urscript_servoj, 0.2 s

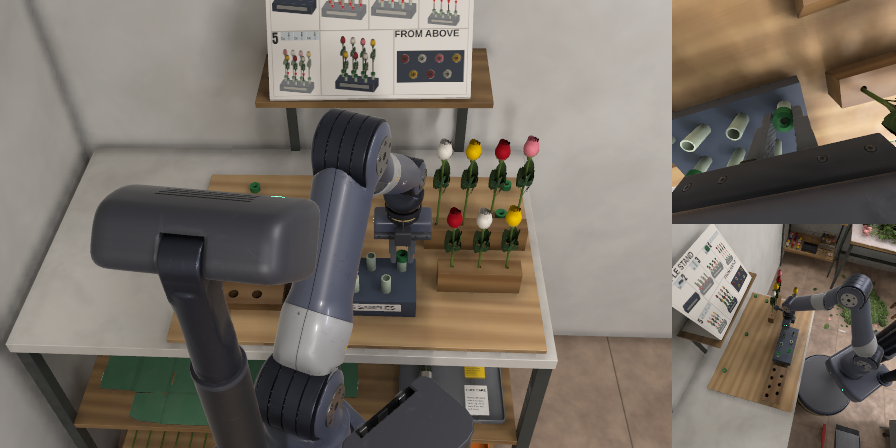R joints 65 43 89 0 48 -20, 256 -413 901, 0 0 -100, -71 -71 0, 23. Torso joints 529. Base. Camera -423 293 2014, 54 -43 -72, -66 -75 -5
servoj([1.1270, 0.7511, 1.5476, -0.0014, 0.8431, -0.3411])
rq_move(201)
set_torso([0.529])
set_base([0.000, 0.000, 0.0000])

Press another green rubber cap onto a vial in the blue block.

servoj([1.1265, 0.7542, 1.5501, -0.0016, 0.8374, -0.3405])
rq_move(254)
